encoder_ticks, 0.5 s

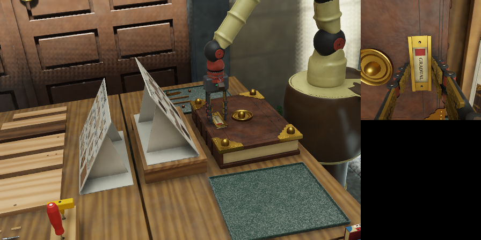R joints 3 11 34 94 0 40 99, 566 -31 967, 0 0 -100, 98 -21 0, 45. Torso joints 259. Base. Camera 1263 1250 1720, -34 -82 -46, -91 42 -7
2087,2178,2438,3118,2047,2504,3171,45,259,0,0,2048

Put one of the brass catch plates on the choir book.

2087,2172,2433,3120,2047,2514,3171,56,259,0,0,2048
